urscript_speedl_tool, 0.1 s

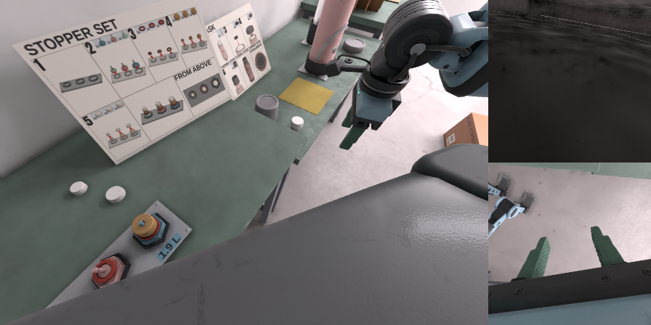R 237 340 301, 0 100 0, 33 0 95, 60. L -804 441 -35, -2 100 1, 64 1 76, 26. Base. Camera 458, 0 84 54, 100 0 0

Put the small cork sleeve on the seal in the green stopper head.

speedl(in_tool([0.000, 0.000, 0.000, 0.00, 0.00, 0.00]), a=5) # right
rq_move(116) # right
speedl(in_tool([-0.007, 0.005, -0.054, 0.00, 0.00, 0.00]), a=5) # left
rq_move(216) # left
set_base([0.000, 0.000, 0.00])
